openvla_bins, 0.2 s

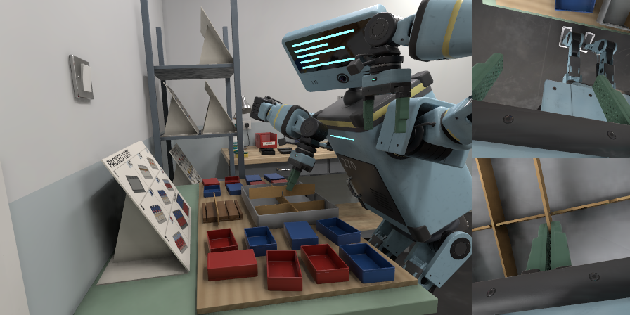R 182 100 943, -38 92 10, -13 -16 98, 2. L 342 -73 642, 5 99 16, -9 -16 98, 110. Base. Camera 344, -5 -99 -16

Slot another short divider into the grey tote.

129 131 128 128 128 128 0 128 128 128 128 128 128 255 128 128 128
